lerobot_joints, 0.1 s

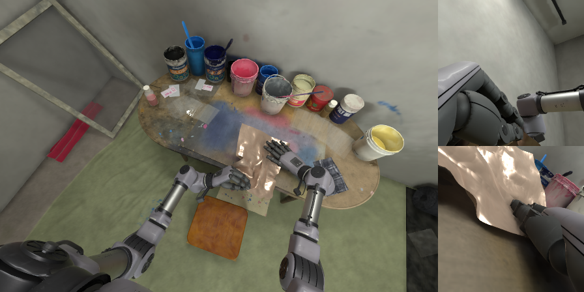R joints 23 0 69 55 -66 -73, 584 -102 458, 19 32 -93, 45 81 38, 29, tips 54 105 75, 30 143 96, 5 154 102, -20 145 97, -45 124 84. L joints -4 0 85 118 -72 -76, 394 -10 565, 8 -98 -15, -52 9 -85, 0, tips 13 -38 125, 20 -48 125, 5 -49 126, -12 -43 56, -28 -40 51. Torso joints 156. Base. Camera 215 26 1247, 38 18 -91, 42 -91 0
{"right_j1.pos": 22.8, "right_j2.pos": -0.2, "right_j3.pos": 68.7, "right_j4.pos": 54.6, "right_j5.pos": -65.6, "right_j6.pos": -72.7, "right_grip.pos": 30, "right_thumb_x.pos": 53.7, "right_thumb_y.pos": 104.5, "right_thumb_z.pos": 74.7, "right_index_x.pos": 30.3, "right_index_y.pos": 143.5, "right_index_z.pos": 96.5, "right_middle_x.pos": 5.0, "right_middle_y.pos": 153.8, "right_middle_z.pos": 101.8, "right_ring_x.pos": -20.1, "right_ring_y.pos": 144.8, "right_ring_z.pos": 97.4, "right_little_x.pos": -44.6, "right_little_y.pos": 123.6, "right_little_z.pos": 83.8, "left_j1.pos": -4.3, "left_j2.pos": -0.1, "left_j3.pos": 85.1, "left_j4.pos": 117.8, "left_j5.pos": -71.7, "left_j6.pos": -75.6, "left_grip.pos": 0, "left_thumb_x.pos": 13.5, "left_thumb_y.pos": -37.7, "left_thumb_z.pos": 125.3, "left_index_x.pos": 20.5, "left_index_y.pos": -48.0, "left_index_z.pos": 124.8, "left_middle_x.pos": 5.0, "left_middle_y.pos": -48.9, "left_middle_z.pos": 125.9, "left_ring_x.pos": -11.8, "left_ring_y.pos": -43.3, "left_ring_z.pos": 55.7, "left_little_x.pos": -27.8, "left_little_y.pos": -40.2, "left_little_z.pos": 50.8, "t1.pos": 155.9, "forward.pos": 0.0, "left.pos": 0.0, "turn_left.pos": 0.0}

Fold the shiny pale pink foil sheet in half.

{"right_j1.pos": 22.7, "right_j2.pos": -0.4, "right_j3.pos": 68.8, "right_j4.pos": 53.8, "right_j5.pos": -65.8, "right_j6.pos": -72.1, "right_grip.pos": 29, "right_thumb_x.pos": 56.7, "right_thumb_y.pos": 103.5, "right_thumb_z.pos": 73.7, "right_index_x.pos": 30.5, "right_index_y.pos": 142.7, "right_index_z.pos": 97.9, "right_middle_x.pos": 5.0, "right_middle_y.pos": 150.8, "right_middle_z.pos": 105.3, "right_ring_x.pos": -20.0, "right_ring_y.pos": 144.7, "right_ring_z.pos": 97.0, "right_little_x.pos": -44.2, "right_little_y.pos": 123.8, "right_little_z.pos": 84.2, "left_j1.pos": -4.4, "left_j2.pos": -0.1, "left_j3.pos": 85.1, "left_j4.pos": 117.9, "left_j5.pos": -71.8, "left_j6.pos": -75.5, "left_grip.pos": 0, "left_thumb_x.pos": 17.6, "left_thumb_y.pos": -62.2, "left_thumb_z.pos": 115.7, "left_index_x.pos": 19.7, "left_index_y.pos": -37.2, "left_index_z.pos": 120.6, "left_middle_x.pos": 5.0, "left_middle_y.pos": -36.9, "left_middle_z.pos": 119.2, "left_ring_x.pos": -11.6, "left_ring_y.pos": -42.8, "left_ring_z.pos": 55.6, "left_little_x.pos": -27.4, "left_little_y.pos": -39.8, "left_little_z.pos": 51.0, "t1.pos": 155.8, "forward.pos": 0.0, "left.pos": -0.1, "turn_left.pos": 0.0}
